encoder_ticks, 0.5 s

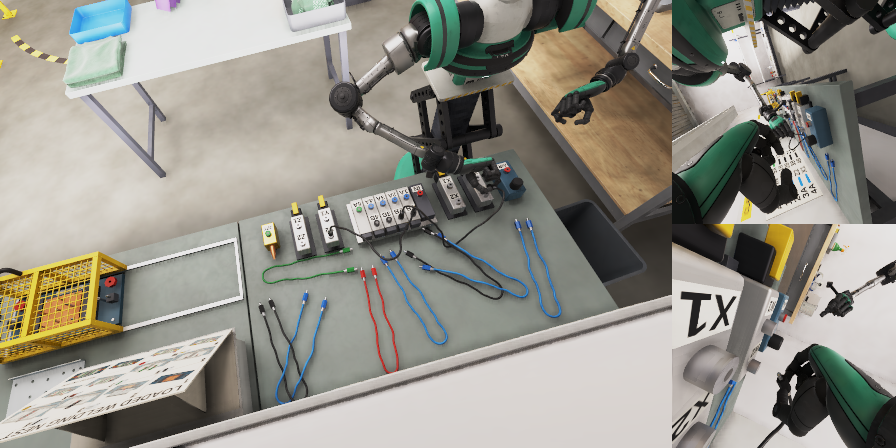R joints 12 67 -35 121 -51 19 23, 451 -116 110, 87 38 -31, -40 92 -1, 2, tips 18 34 107, 18 58 108, 6 45 62, -10 43 55, -22 42 50. L joints 38 108 -66 142 5 26 -17, 332 171 167, 80 -43 -42, 47 88 0, 12, tips 17 -28 106, 17 -66 108, 6 -44 74, -10 -40 66, -21 -39 59. Torso joints 280. Base. Camera 876 -654 992, -46 3 -89, 25 96 -9
2187,2812,1645,3428,1470,2268,2315,2,18,34,107,18,58,108,6,45,62,-10,43,55,-22,42,50,2476,3282,1293,3665,2102,2343,1852,12,17,-28,106,17,-66,108,6,-44,74,-10,-40,66,-21,-39,59,280,0,0,2048

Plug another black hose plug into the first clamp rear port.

2303,2771,1530,3377,1353,2253,2387,0,19,44,102,20,49,103,6,45,62,-10,43,56,-22,42,50,2476,3282,1293,3665,2102,2343,1852,12,17,-28,106,18,-66,108,6,-43,74,-10,-41,65,-21,-39,59,280,0,0,2048
